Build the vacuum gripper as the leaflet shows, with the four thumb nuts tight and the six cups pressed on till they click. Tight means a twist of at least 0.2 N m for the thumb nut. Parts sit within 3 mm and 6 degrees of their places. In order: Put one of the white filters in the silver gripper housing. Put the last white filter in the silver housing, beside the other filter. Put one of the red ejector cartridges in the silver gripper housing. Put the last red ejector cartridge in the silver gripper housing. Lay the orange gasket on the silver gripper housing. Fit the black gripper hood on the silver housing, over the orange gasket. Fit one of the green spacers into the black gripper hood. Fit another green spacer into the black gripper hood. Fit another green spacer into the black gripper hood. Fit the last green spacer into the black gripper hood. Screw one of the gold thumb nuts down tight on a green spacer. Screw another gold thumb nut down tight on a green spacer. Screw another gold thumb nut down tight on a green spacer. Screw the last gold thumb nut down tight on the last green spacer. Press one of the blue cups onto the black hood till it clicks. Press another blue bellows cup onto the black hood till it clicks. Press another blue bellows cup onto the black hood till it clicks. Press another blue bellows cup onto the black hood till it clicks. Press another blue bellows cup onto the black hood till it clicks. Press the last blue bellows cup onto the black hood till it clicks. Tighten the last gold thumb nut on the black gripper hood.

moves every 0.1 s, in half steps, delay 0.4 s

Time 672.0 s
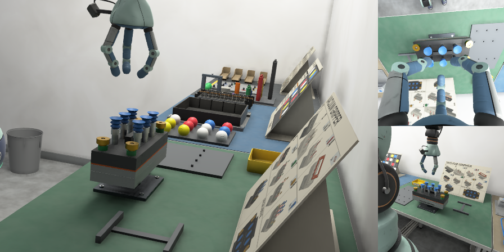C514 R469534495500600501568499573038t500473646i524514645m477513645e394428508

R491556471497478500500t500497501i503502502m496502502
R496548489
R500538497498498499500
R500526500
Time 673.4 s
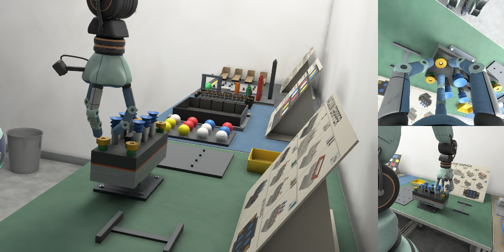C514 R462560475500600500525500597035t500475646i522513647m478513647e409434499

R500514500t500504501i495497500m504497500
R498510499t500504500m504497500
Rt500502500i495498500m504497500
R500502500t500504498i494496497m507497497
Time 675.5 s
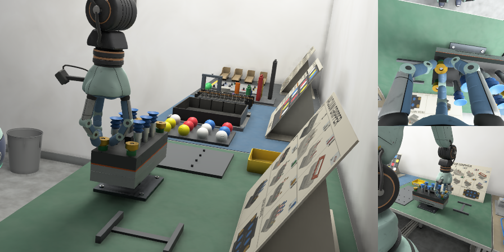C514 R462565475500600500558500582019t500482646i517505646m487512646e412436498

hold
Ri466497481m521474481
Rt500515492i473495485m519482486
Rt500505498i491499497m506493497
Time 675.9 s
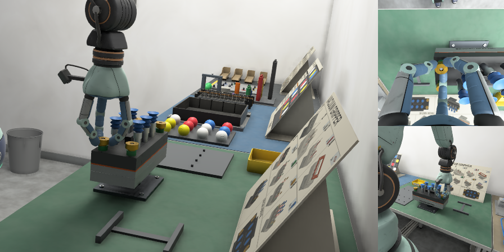C514 R462566475500600500568500573018t500483645i517503645m488513645e412436498

Rt500499500i501501500m499500500
Rt500497500i502502500m497501500
R500500500i502502500
hold
Rt500496500i504504500m496501500
Rt500495500i503506500m494500500
Rt500496501i502506501m494499501
Rt500497501i500505501
R500498500m497499501
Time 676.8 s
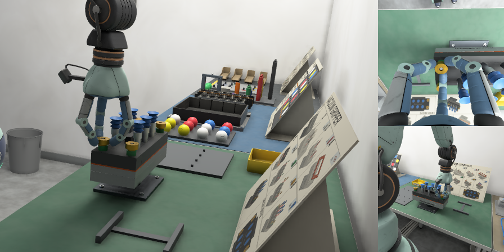C514 R462565475500600500569500573025t500480646i520505646m485515646e412436498

R500490500i500502500
R500478500
R500462500
R500446500t500494500i505503500m495503500
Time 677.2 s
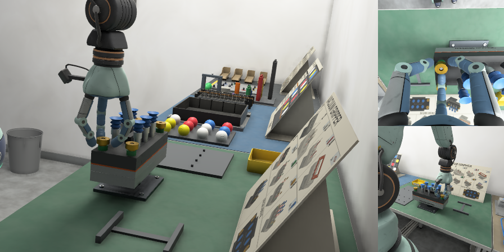C514 R462565475500600500569500573034t500475646i522512647m479514646e412436498

R493430502t500483500i515509500m485508500
R485418502
R476412506
R472416507
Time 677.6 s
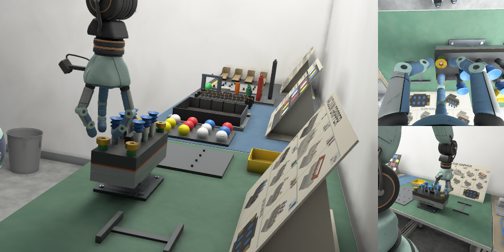C514 R462559475500600500569500573036t500474647i523513647m478513647e409434499

R473428506
R475438504
R478452504
R483466504
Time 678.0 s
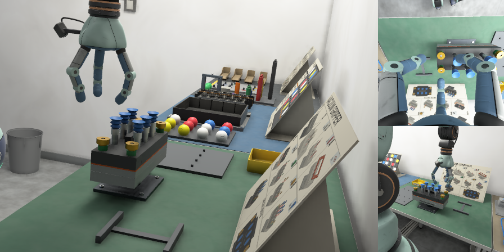C514 R458541476500600500569500573068t500458647i537521647m464521647e395428504

R493482502
hold
R500500500
hold
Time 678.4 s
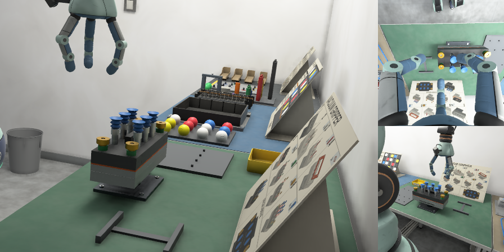C514 R453528477500600500569500573070t500457647i537522647m463521647e384426509

hold
hold
hold
hold
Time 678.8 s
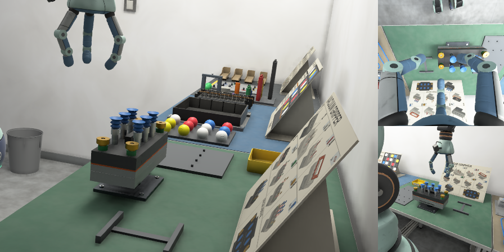C514 R452527477500600500569500573070t500457647i537522647m463521647e382426510

hold
hold
hold
hold
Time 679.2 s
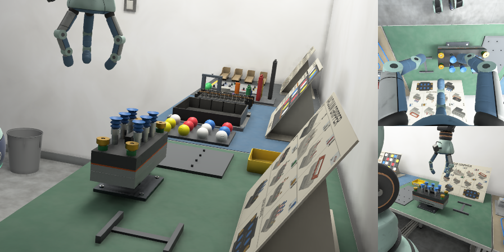C514 R452527477500600500569500573070t500457647i537522647m463521647e382426510

hold
hold
hold
hold
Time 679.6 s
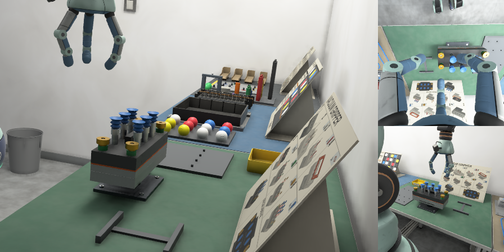C514 R452527477500600500569500573070t500457647i537522647m463521647e382426510

done
